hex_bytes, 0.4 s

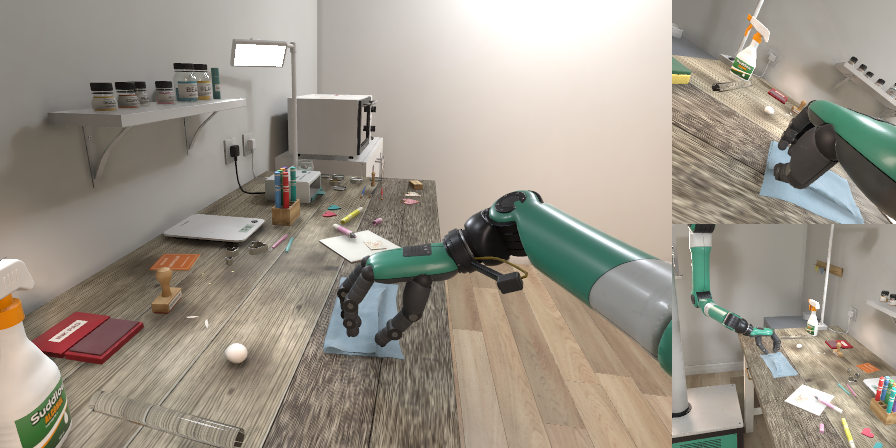R 55 364 557, -34 94 6, -93 -34 17, 24, tips 21 35 153, 30 81 155, 6 80 154. Camera 401, 0 33 94, 100 -1 0

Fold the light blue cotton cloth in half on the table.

7CF853731800800800E1D80183B8018007C28008007B47FF
